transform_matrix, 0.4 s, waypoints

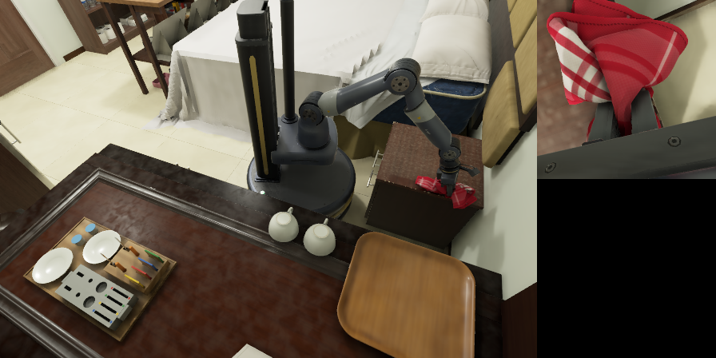R 633 -228 19, 32 -16 -93, -43 -90 1, 11. Base. Camera 33 -1028 996, -13 64 -75, 99 11 -8
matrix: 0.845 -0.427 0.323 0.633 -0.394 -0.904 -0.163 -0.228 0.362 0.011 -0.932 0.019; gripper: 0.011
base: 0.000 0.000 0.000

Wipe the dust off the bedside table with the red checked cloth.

matrix: 0.682 -0.499 0.535 0.699 -0.388 -0.867 -0.314 -0.243 0.620 0.006 -0.785 0.019; gripper: 0.006
